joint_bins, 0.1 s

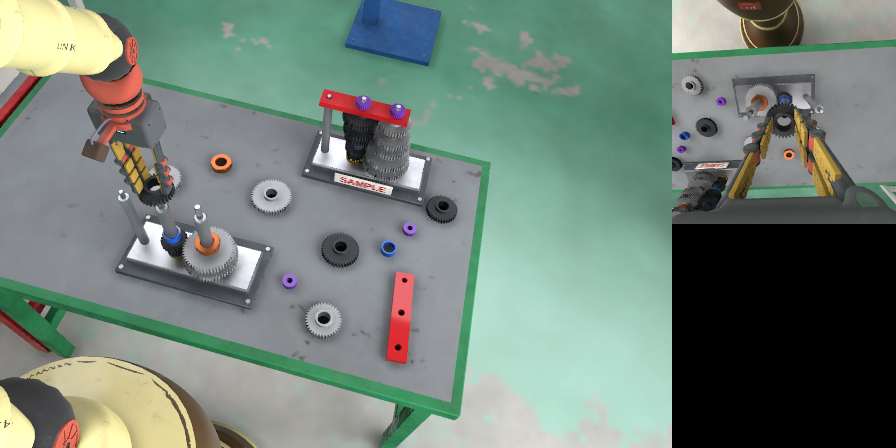R joints -12 -7 34 106 0 46 11, 465 93 276, 0 0 -100, -3 100 0, 35. Torso joints 280. Base. Camera 31 -310 1007, 53 9 -85, 28 -96 7

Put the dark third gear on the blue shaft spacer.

128 129 129 128 128 126 128 48 128 128 128 128
